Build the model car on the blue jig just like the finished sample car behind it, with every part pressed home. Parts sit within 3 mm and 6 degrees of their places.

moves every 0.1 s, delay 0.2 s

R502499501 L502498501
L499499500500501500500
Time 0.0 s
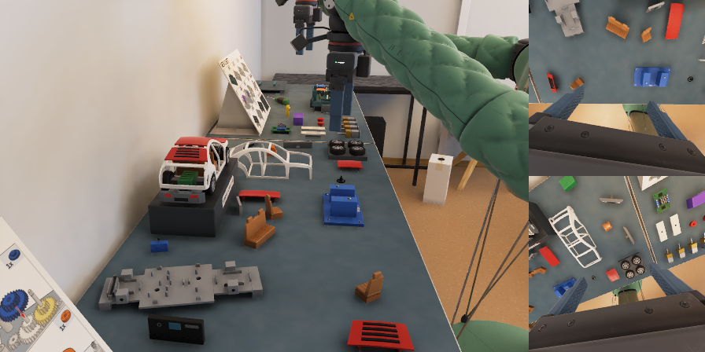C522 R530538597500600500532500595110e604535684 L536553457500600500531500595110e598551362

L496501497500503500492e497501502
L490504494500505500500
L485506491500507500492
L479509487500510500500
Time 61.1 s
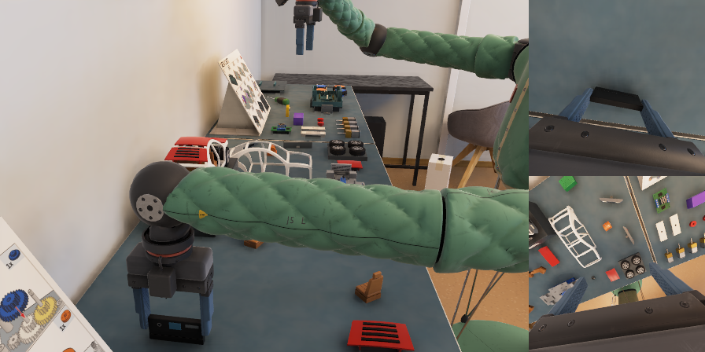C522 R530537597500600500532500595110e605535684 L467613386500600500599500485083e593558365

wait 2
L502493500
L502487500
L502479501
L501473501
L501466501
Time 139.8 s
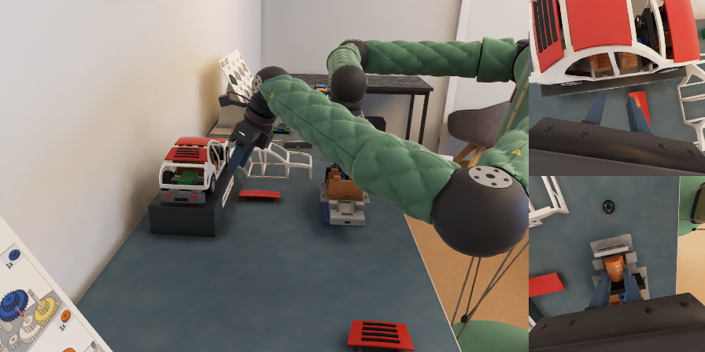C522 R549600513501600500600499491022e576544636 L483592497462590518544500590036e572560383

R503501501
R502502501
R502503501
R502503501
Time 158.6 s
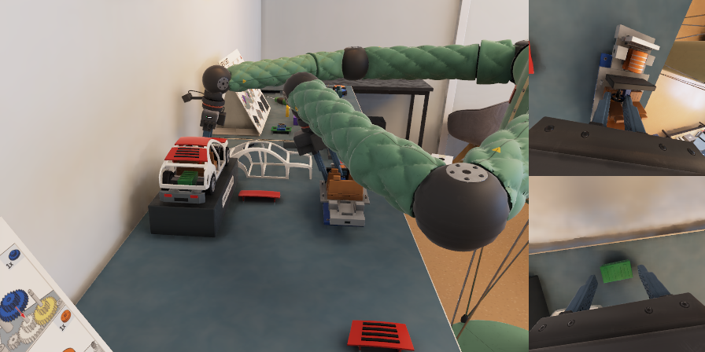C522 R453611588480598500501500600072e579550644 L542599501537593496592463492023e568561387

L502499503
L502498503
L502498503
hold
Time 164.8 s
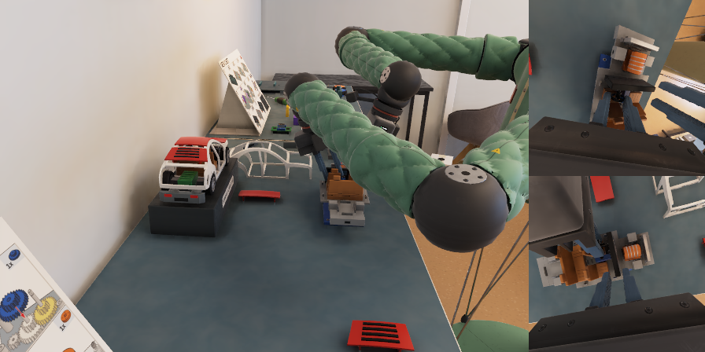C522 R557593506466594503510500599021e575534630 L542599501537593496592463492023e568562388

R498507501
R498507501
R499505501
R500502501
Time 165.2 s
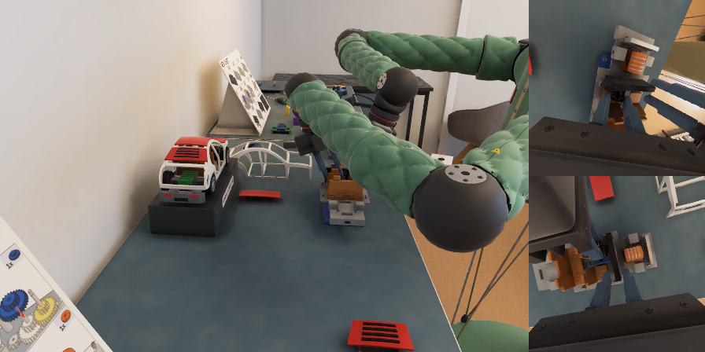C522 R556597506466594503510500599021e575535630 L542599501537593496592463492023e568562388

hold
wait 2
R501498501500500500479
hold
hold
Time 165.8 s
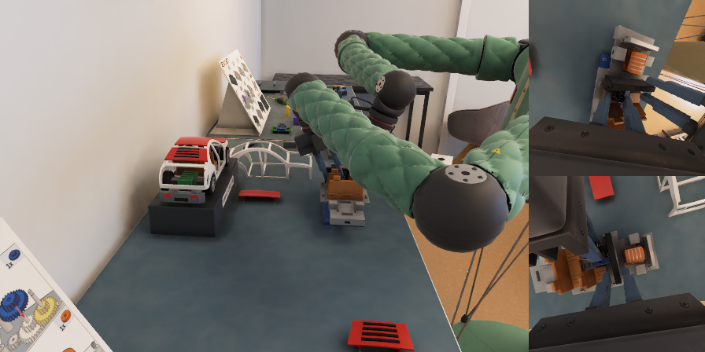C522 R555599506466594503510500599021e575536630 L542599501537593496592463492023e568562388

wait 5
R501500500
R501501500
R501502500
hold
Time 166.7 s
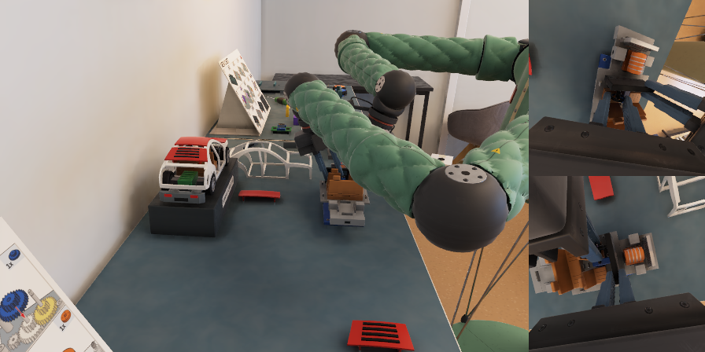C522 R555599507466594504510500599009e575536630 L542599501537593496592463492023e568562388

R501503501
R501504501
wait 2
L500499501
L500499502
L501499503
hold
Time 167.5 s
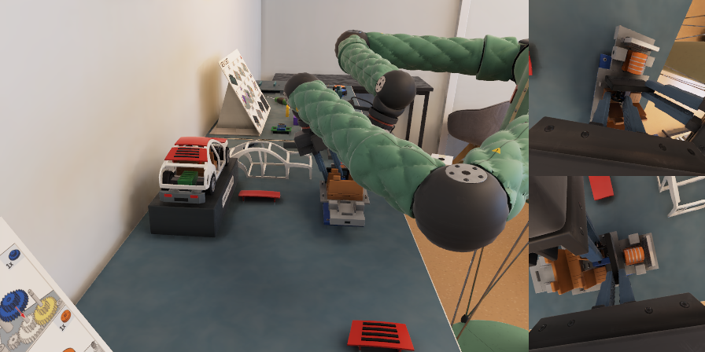C522 R555599507466594503510500599009e575537630 L542600501537593496592463492023e568562388

L501498503
L501498503
hold
hold
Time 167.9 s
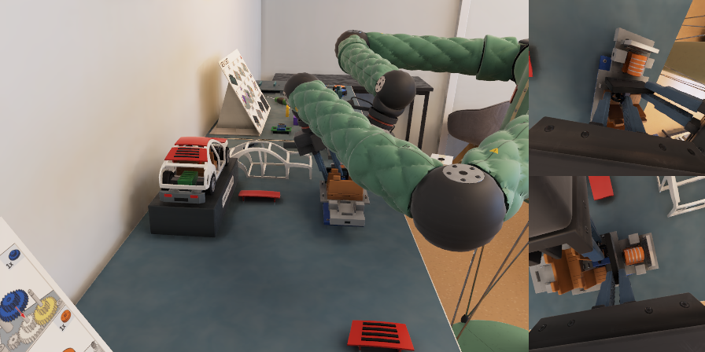C522 R555599507466594503510500599009e575537630 L542599502537593496592462492023e567562388

L501499501
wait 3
L501499502
hold
L501499503
R501505500
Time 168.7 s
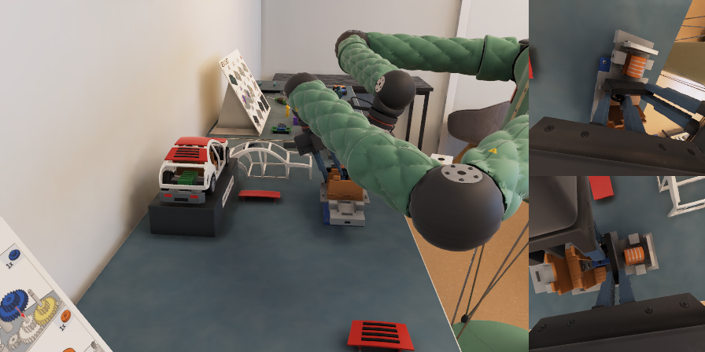C522 R555599507466594503510500599009e575537630 L542600503537593496592462492023e567562389

L501499503
R501505499
hold
hold
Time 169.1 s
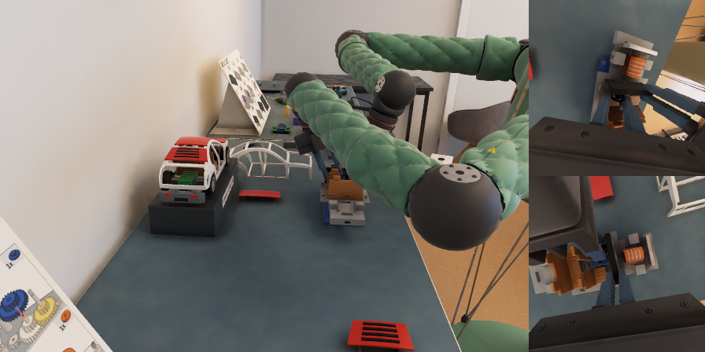C522 R555599507466594504511500599009e575537630 L542599503537593495592462492023e566562389

L501499503
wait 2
R500505498
hold
L501499504
hold
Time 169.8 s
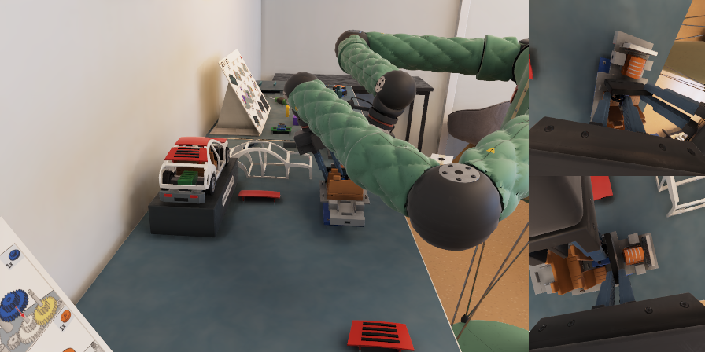C522 R555599507466594504511499599009e574536629 L542599503537593495592462492023e566562389

L501499503
R500505499 L501499502
R501505500 L501499501
hold
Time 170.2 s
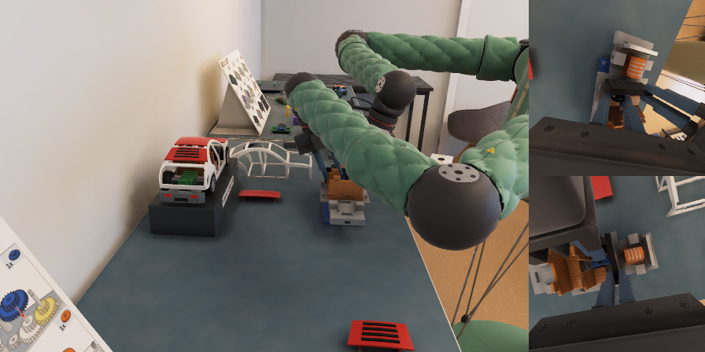C522 R555599507466594505511499599009e574536629 L542599503537593495592462492023e566562390

hold
L501499501500500501515
L501499501500500501507
hold
hold
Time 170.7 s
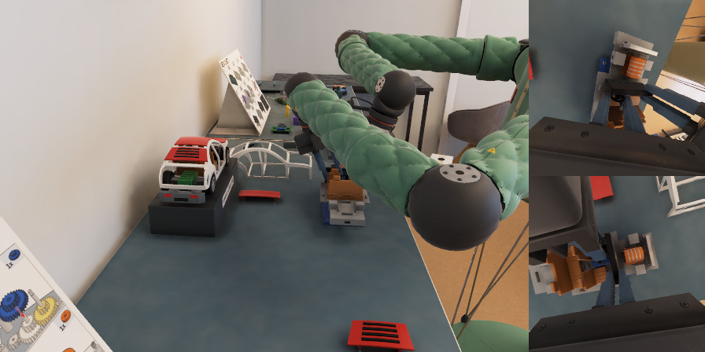C522 R555599507466594504511500599009e574536630 L542599503537593495592463492023e566562389

hold
hold
R500506500 L499494500
L497489501
R500505500 L495483501
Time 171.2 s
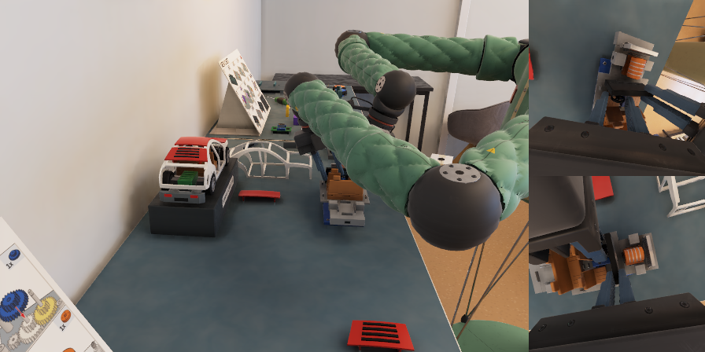C522 R555599507466594504510500599009e574536630 L542600503537593495593463492030e566562389

R501503500 L493480501
R501501500 L493478500e495491504
R501500500499500500514 L495477499e496485502
R502500500499500500510 L496475495
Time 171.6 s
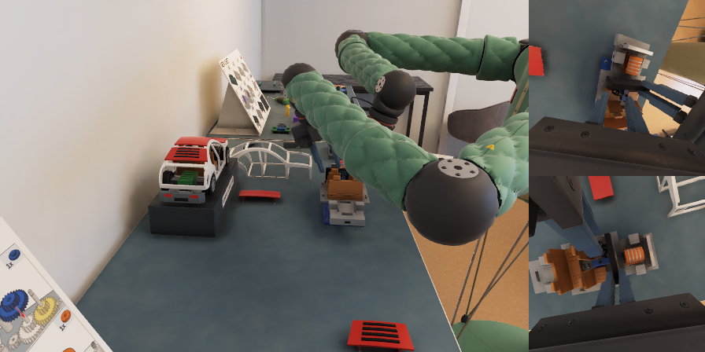C522 R555599507466594504510500599009e574536629 L540594503537593495593463492030e565561390

L497474490
L497472482500499500500e508480488
R502497501 L498471474500498500504
R503494501e500504500 L500477469500495500500e519485479
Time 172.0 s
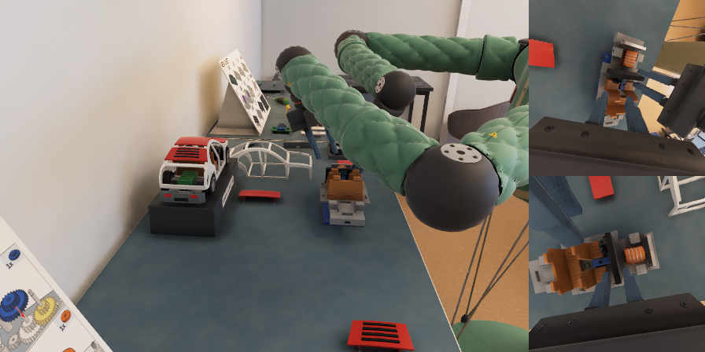C522 R555599506466594503510500599020e574537630 L537584501537593495593463492030e565555389

R505490500 L501487467500492499503
R506484500 L502495462501489499500
R508479500 L504502458501486499500
R509477501 L505505455500483500500
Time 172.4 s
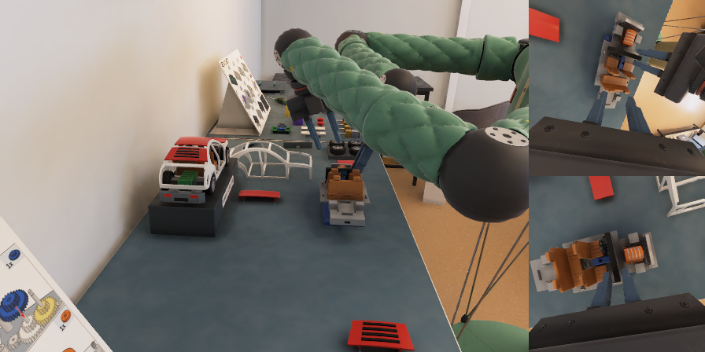C522 R556597506466594503510500599019e575536630 L536575488537593498593463498033e574547380

R508476503 L505505454500482500504
R506474508 L504506454501482499500
R504472512500500500505 L504506454501482499506
R500473516 L504506453500482499500
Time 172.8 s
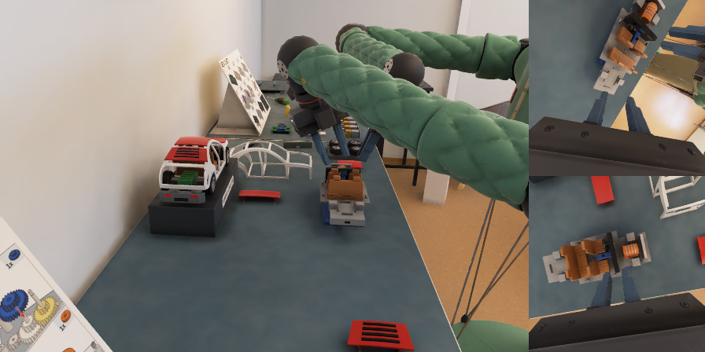C522 R559588507466594503510500599019e575531631 L537577468537592509590462520033e593545365

R496478519 L504504454500483500500
R489484523 L503505454501483500500
R483490525501500500504 L503506454501483499504
R477495529 L503506454500482499500
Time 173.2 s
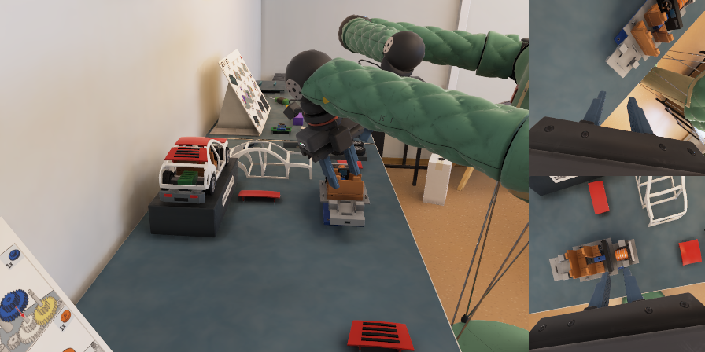C522 R559577513466594503510500599024e578525637 L539580448535592520581460543039e614542354

R473498532500500500505 L503506454500482499500e536494489
R469498536 L503505453501482500500
R467497537500500500504 L503504453501482500503
R467497539 L503505452500482499500e530494494
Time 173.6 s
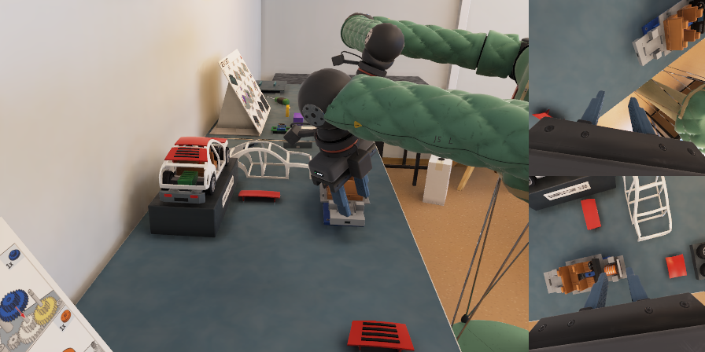C522 R549575525466594504510500600033e582525648 L540583427530591529566458562043e633538347

R467498539500500501505 L502506452500482499500
R467498538 L502506453501482500500
R465498538500500500504 L502507451501482500504
R466497535 L502505454500483499500e516497499
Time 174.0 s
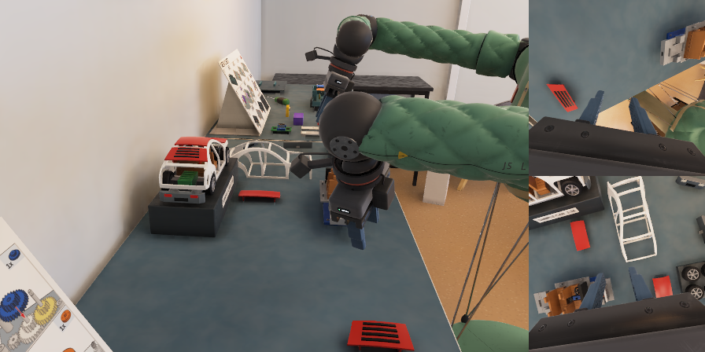C522 R534574541466594503510500600042e588526660 L540586407522590537547457577046e649534344

R464499535500500500504 L502505455500484499500
R464501532 L502505461500486500500
R463502531500499499504 L502504467500488500500
R462505528500499498500 L503507476500490500500
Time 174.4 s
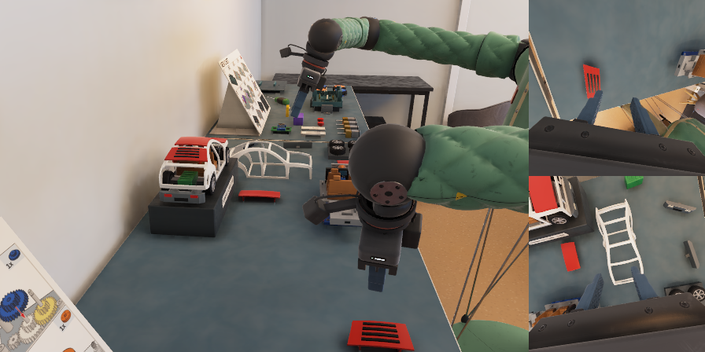C522 R518574556467594503510500600050e593529668 L541589386512589543525455586050e660532343

R459507527500499498504 L502510485500492500505
R459508524500498498500 L502514495500495500500e496506499
R460509521500498498504e489511485 L502517502500497500500
R459511519500498498500 L503519507500499500497e492501500
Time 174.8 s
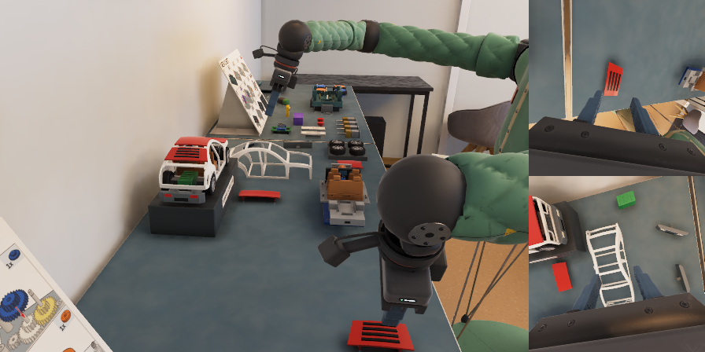C522 R501577569470595503508500600058e593531669 L541593375506589545511455588050e665530343

R459514519500498498503 L503520510
R457510520500498498500 L503513510
R459512520500498498503 L503509507
R461511517500498498500 L502503503
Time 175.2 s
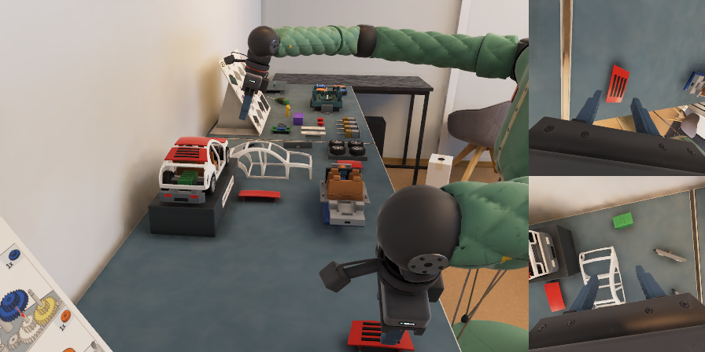C522 R482582577474597502505500600065e589535664 L542602377505589545509455589052e665531343

R465512516500498498500
R473514512
R481515508500499499500
R486517505
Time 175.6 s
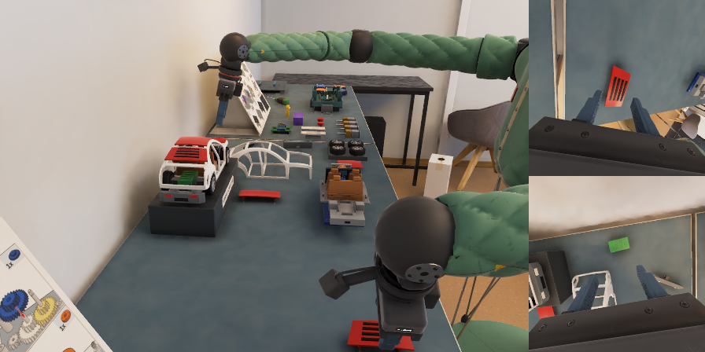C522 R464588585478598501502500600068e584538654 L542605378505589545509455589052e665531343

R490519502500500500505
R493523502
R494524501 L501498501
R495523500
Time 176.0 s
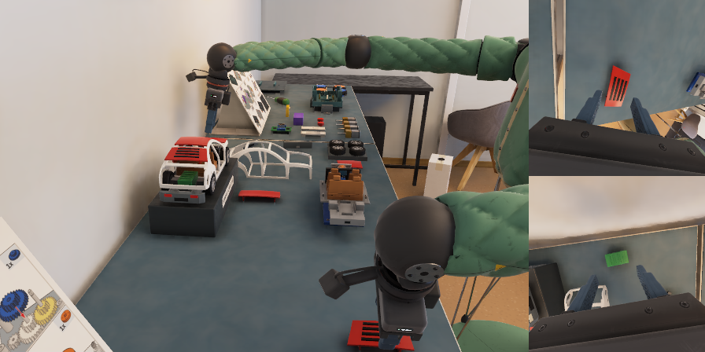C522 R457596588480598500501500600068e581542648 L542605378505589545509455589052e665531343

R496521500500500501497
R498517501
R499511501
hold
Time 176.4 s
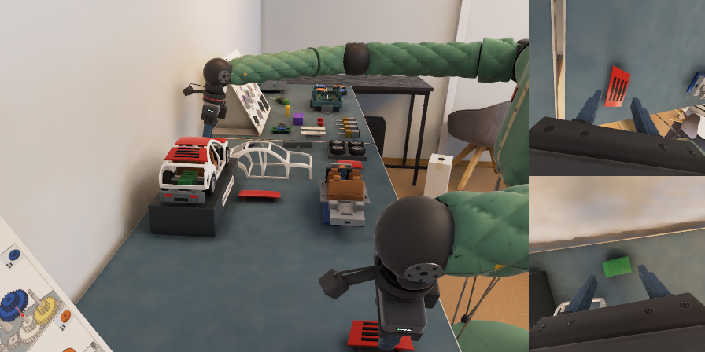C522 R454607588480598500501500600070e580548645 L542605379505589545509455589052e665531343

hold
R502498501
hold
hold
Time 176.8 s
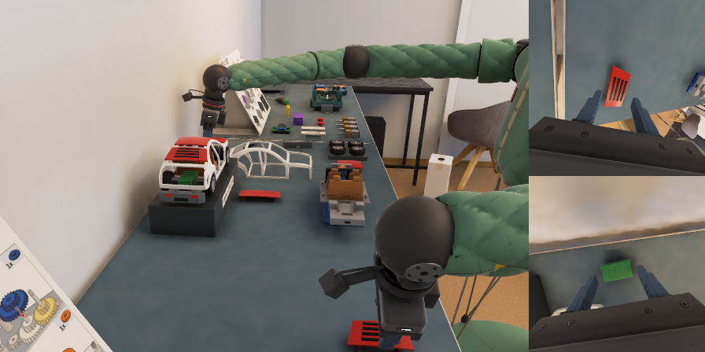C522 R453610588479598500501500600070e579549644 L542605379505589545509455589052e665531343

hold
R501502500500500500503
R500505501500500500497
R500508501
R500509500500500500493
R500508500
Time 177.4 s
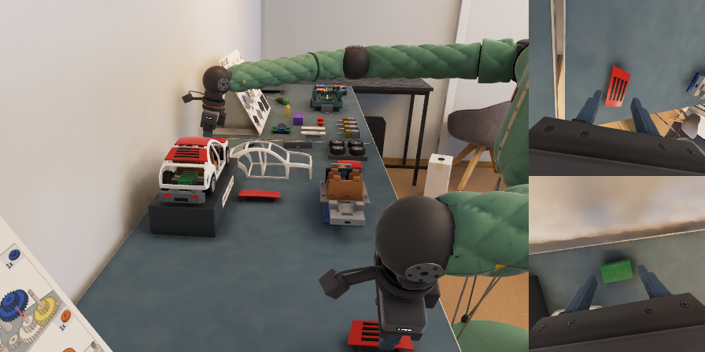C522 R453611588480598500501500600073e579550644 L542605378505589545509455589052e665531343

R500505500
R501502501
hold
R501498501
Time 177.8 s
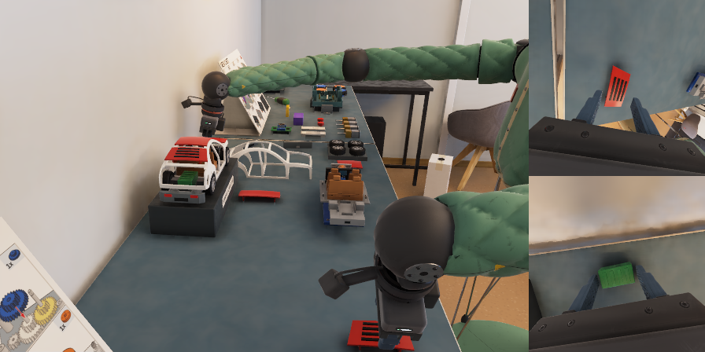C522 R453615588480598500501500600066e579552643 L542605379505589545509455589052e665531343

hold
R501498500499500500460
R501498501499500500460
R502498501500500500460
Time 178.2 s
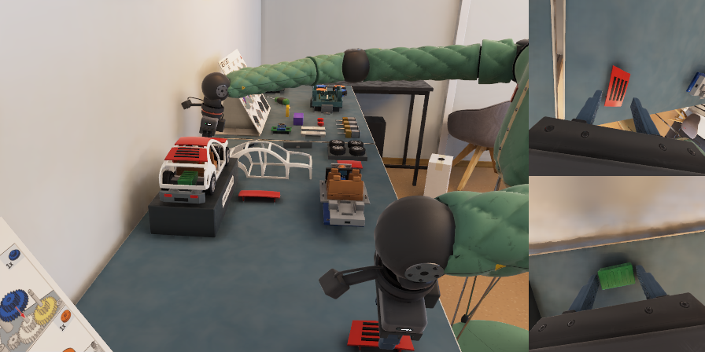C522 R452616588480598500501500600066e579552642 L542605379505589545509455589052e665531343

R502498500500500500460
R502498500500500500490
R501498501500500500490
R501498501500500501490
hold
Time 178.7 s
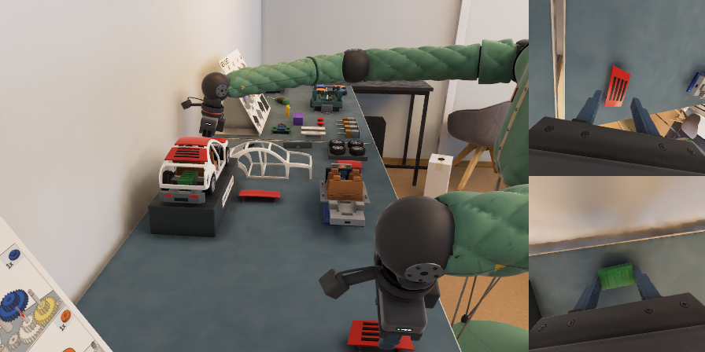C522 R453616588480598500501500600055e579553642 L542605379505589545509455589052e665531343

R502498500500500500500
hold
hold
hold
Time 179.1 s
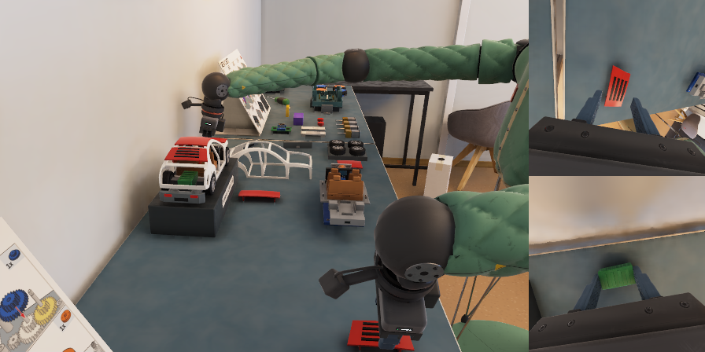C522 R452616588480598500501500600055e579553643 L542605379505589545509455589052e665531343

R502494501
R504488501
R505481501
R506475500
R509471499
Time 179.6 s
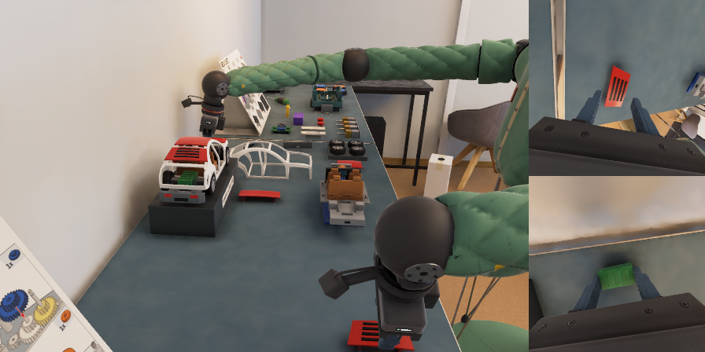C522 R453614588480598500501500600055e579551643 L542605379505589545509455589052e665531343

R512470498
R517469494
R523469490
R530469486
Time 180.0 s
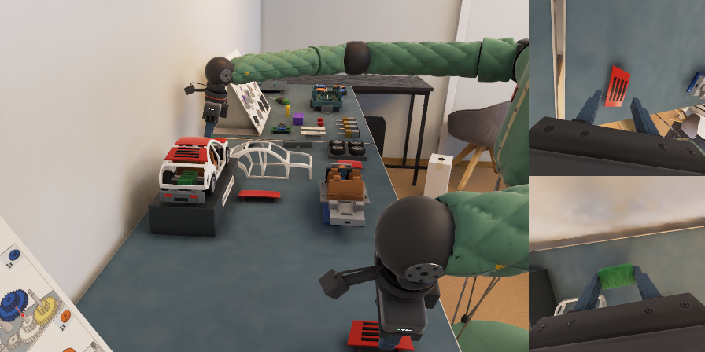C522 R456603587479598500501500600056e581546647 L542605378505589545509455589052e665531343

R534468484
R536471480
R536472477
R536477472
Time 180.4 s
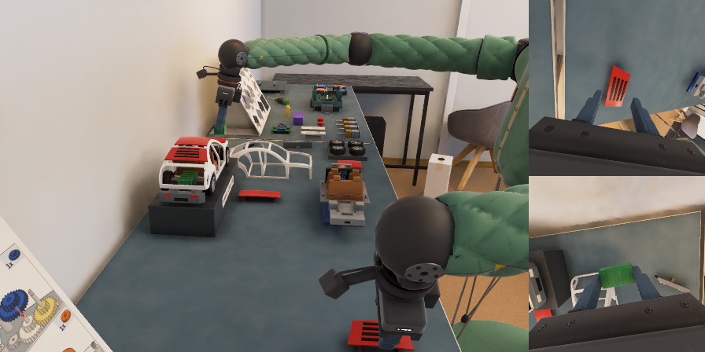C522 R468590581479598500501500600055e584539655 L542605379505589545509455589052e665531343

R534482470
R533487466
R532491463
R533493460
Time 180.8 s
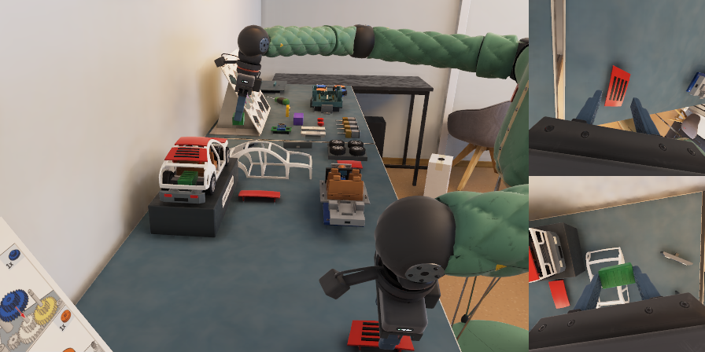C522 R482581570479598500501500600055e586534658 L542605378505589545509455589052e664531343

R532494461
R532495460
R532496459
R533496459
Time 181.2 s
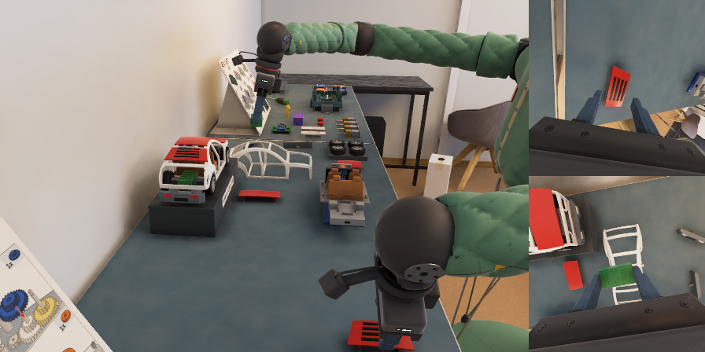C522 R496578553479598500501500600055e584531655 L542605378505589545509455589052e664531343

R532495460
R532496459
R530497458500501500500
R528498458e487504467
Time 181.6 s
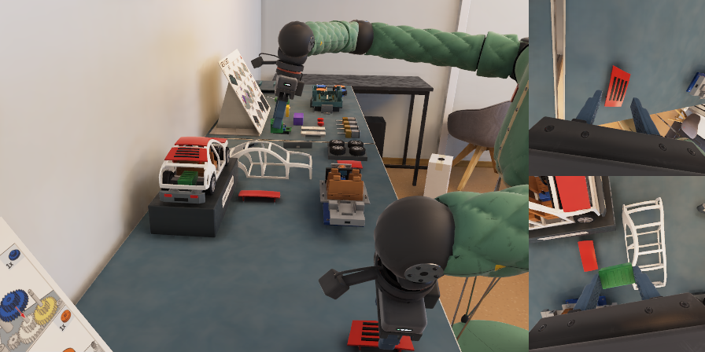C522 R509577536479598500501500600055e581530647 L542605379505589545509455589052e664531343

R528499457500501500500
R526501457500502500500
R526501456499502500500
R525501456499502500500
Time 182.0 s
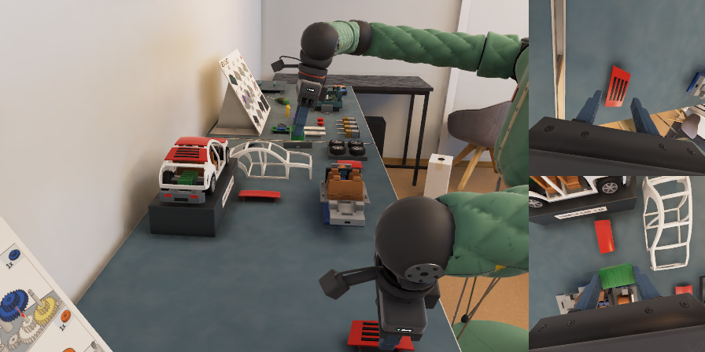C522 R521576517479598501503500600055e577529636 L542605378505589545509455589052e664531343

R524501455500502500500
R523502454500502500500
R523503455500502500500
R522503459499502500500
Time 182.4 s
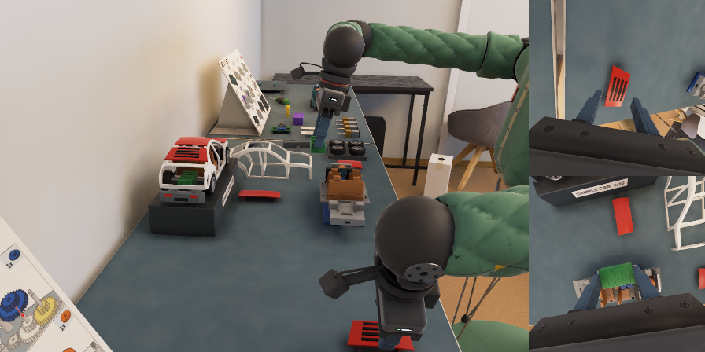C522 R532578497480598501506500600055e573528620 L542605379505589545509455589052e664531343

R519502464499502500500
R516503471
R513506478500501501500
R510511484
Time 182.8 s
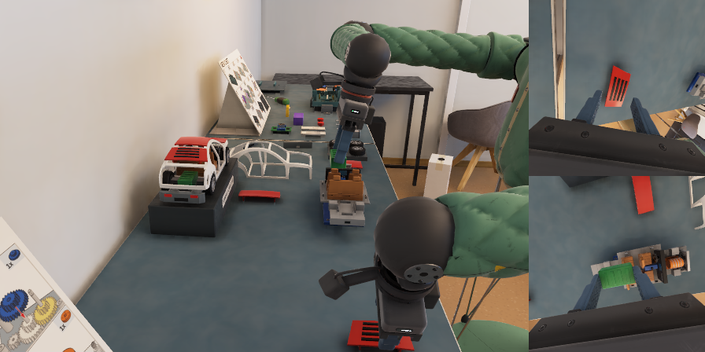C522 R540579479480598502509500600055e571528604 L542605378505589545509455589052e664531343

R506515491500501500500
R504520496
R502523500
R501520501
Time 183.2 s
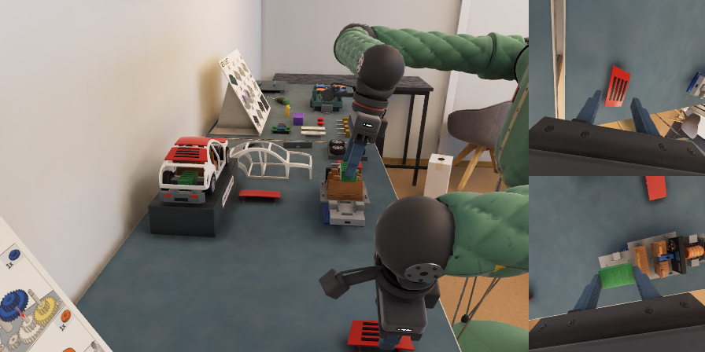C522 R544584472479598502510500599055e570530597 L542605379505589545509455589052e664531343

R501517501
R502514501
R502512501
R501510501
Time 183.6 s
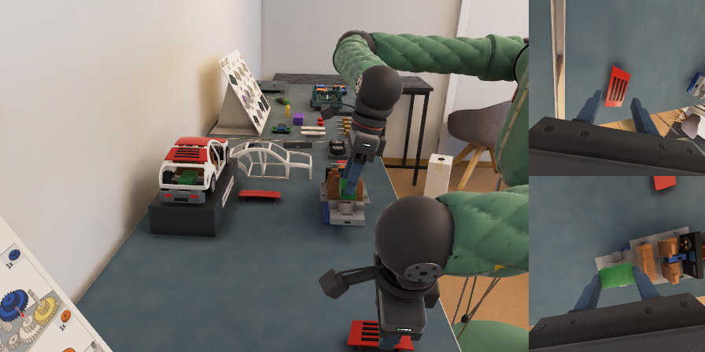C522 R544594471480598502511500599055e570535596 L542605379505589545509455589052e664531343

R501508501
R501504501
hold
hold
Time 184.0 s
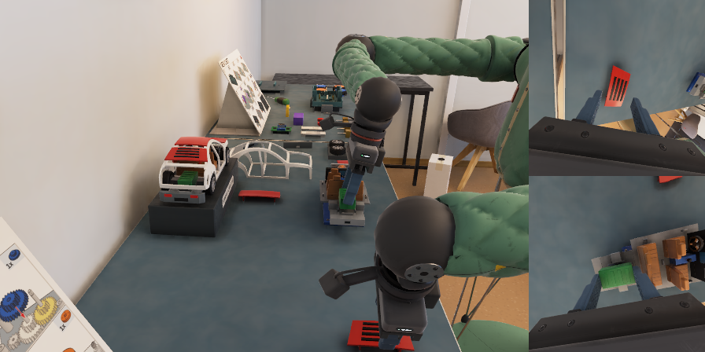C522 R544599471480598502511500599055e570538596 L542605378505589545509455589052e664531343

R502500502
R502501502
R501502501
R501502501
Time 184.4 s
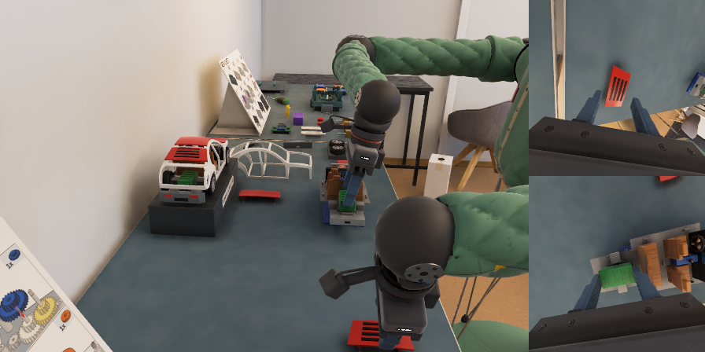C522 R544600472480598502511500599055e570538597 L542605378505589545509455589052e664531343

R502502501
R502503501
R501503501
R501502501e499509493
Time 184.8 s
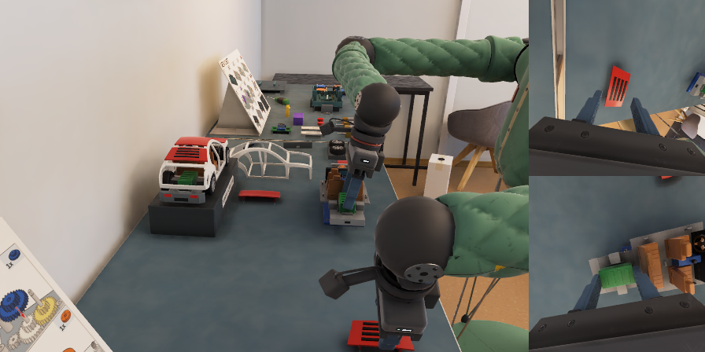C522 R545602472480598502510500599055e569539597 L542605378505589545509455589052e664531343

R501504501 Le493503500
R501505501
R501506501
hold
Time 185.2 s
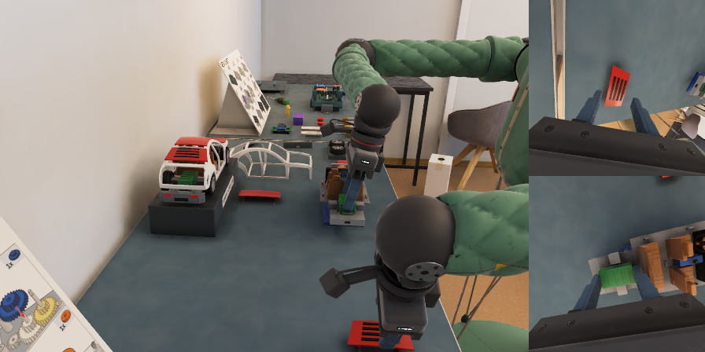C522 R545602472479598501511501599055e569541597 L542605379505589545509455589052e664530343

R501504501
R501502501
R501500501
R501499501
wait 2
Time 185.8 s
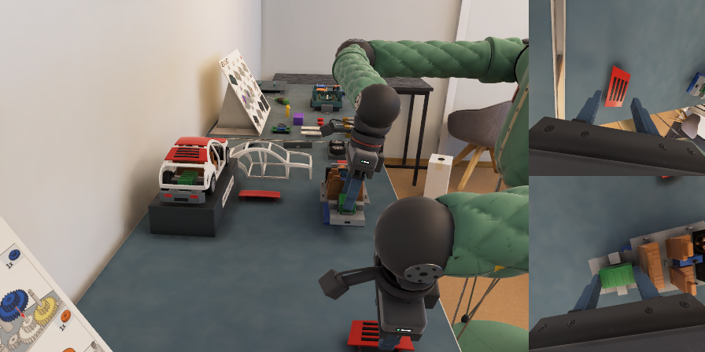C522 R545602472479598501511501599055e569541597 L542605378505589545509455589052e664531343

R501499501500500500514
R501499501500500500504
hold
hold
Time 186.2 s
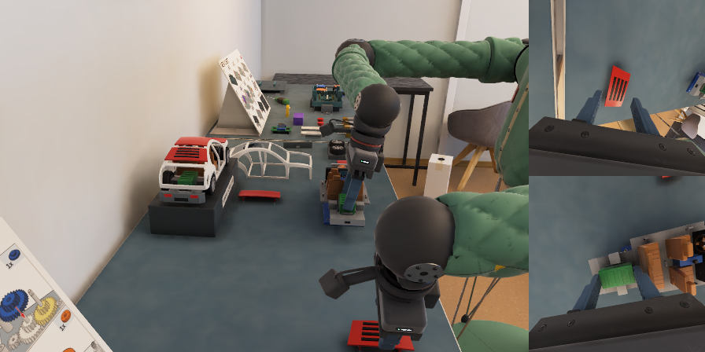C522 R544602472480598501511501599067e569541597 L542605379505589545509455589052e664531343

hold
hold
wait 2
R502496500
R502493499
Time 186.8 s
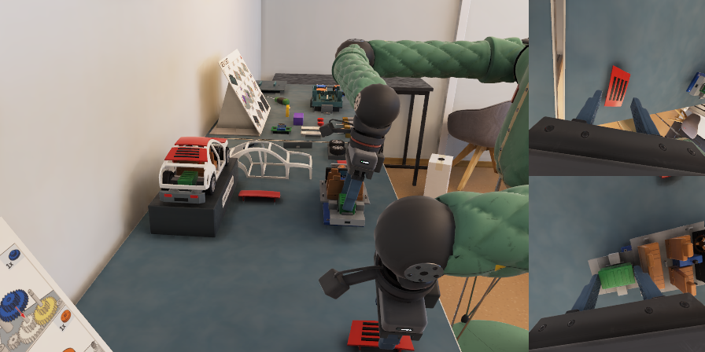C522 R544602472480598502511500599059e569541597 L542605379505589545509455589052e664531343

R502490499
R501486500
R501483501
R500480501500500500503
